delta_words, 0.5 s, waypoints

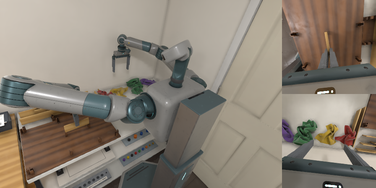R -106 604 1251, 0 100 0, -81 0 -59, 128. L -330 776 730, 0 100 0, -60 0 80, 7. Base. Camera 855, 7 56 83, 99 -12 0

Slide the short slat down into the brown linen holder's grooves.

R right 0 tipaway 0 L left 1 down 7 tipnear 1 close 7 B500500500
